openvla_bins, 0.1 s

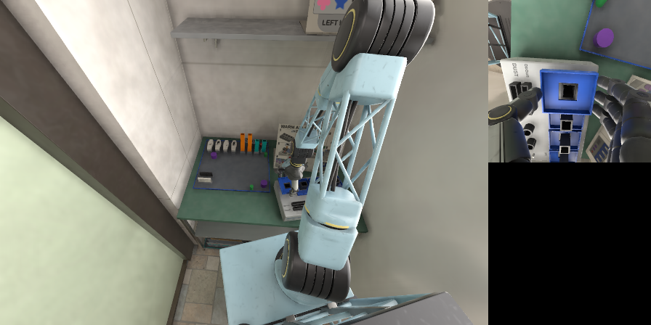R 244 114 966, -1 63 78, -14 -77 62, 95, tips 0 -63 176, 30 56 178, 0 56 178, -30 56 178. Base. Camera 952, 0 -64 -77

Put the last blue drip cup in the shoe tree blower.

129 128 128 127 125 131 135 128 128 128 128 128 128 128 128 128 128 128 128 128 128 128
